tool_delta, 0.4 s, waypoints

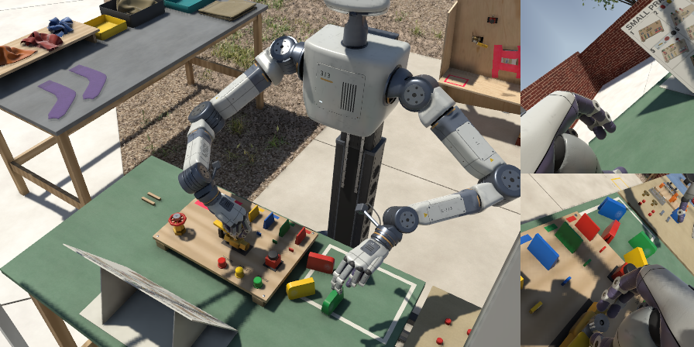R -105 1065 974, 0 100 0, 94 0 -35, 24, tips 15 27 124, 23 67 126, 6 67 125, -10 40 66, -21 39 59. L 186 1006 726, -37 87 -33, 65 50 58, 41, tips 15 -19 124, 24 -75 126, 7 -74 125, -10 -40 66, -22 -39 60. Base. Camera 2013, -2 65 76, 100 3 0

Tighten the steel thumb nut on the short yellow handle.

R498502500500500400499t500500500i500499500m500500501r500500500l500500500 L499500500500500500500t500500500r500500500l500500500 B500500500
